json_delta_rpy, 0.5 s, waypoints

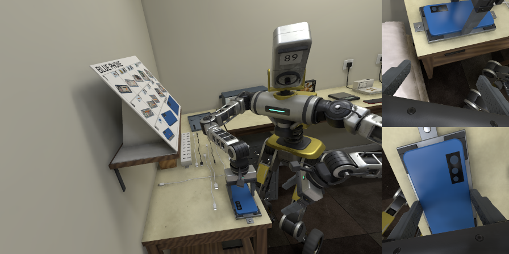R 460 45 30, 0 0 -100, 79 -61 0, 78. L 403 194 68, 27 -55 -79, -90 -44 0, 108. Base. Camera 903 416 612, -52 -75 -41, -76 62 -17

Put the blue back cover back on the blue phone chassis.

{"right": {"position": {"x": 0.0, "y": 0.1, "z": -7.2}, "rotation": {"roll": 0.0, "pitch": 0.0, "yaw": -0.1}, "grip": 0.66}}
